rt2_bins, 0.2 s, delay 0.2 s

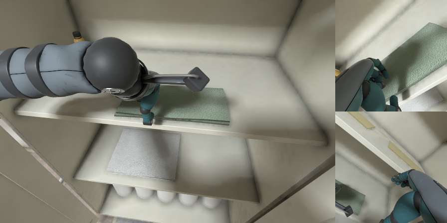R 291 -35 1314, 32 -8 -94, 94 -6 33, 96, tips 15 -12 123, 21 106 124, 4 106 125, -13 107 122, -28 104 102. L 425 85 972, 8 1 -100, -100 0 -8, 25, tips 16 -19 106, 17 -75 107, 6 -44 74, -10 -40 66, -21 -39 60. Camera 134 11 1263, 70 9 -71, 13 -99 0

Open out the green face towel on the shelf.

0 128 128 128 128 128 128 0 128 128 128 128 128 128 128 128 128 128 128 128 128 128 128 128 128 123 128 128 128 190 128 128 128 128 128 128 128 128 128 128 128 128 128 128 128
